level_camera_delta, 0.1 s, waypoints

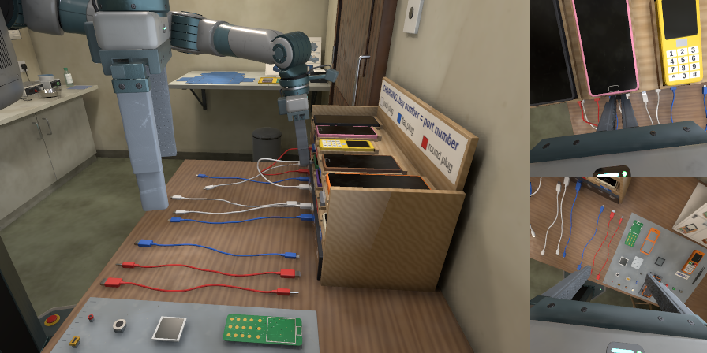R -124 163 346, 0 100 0, 18 0 -98, 128. L 99 323 746, 17 99 -2, -8 0 -100, 11. Camera 416, 0 45 89, 100 0 0

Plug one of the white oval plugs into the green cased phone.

R500500500500500500500 L502500500500500500489
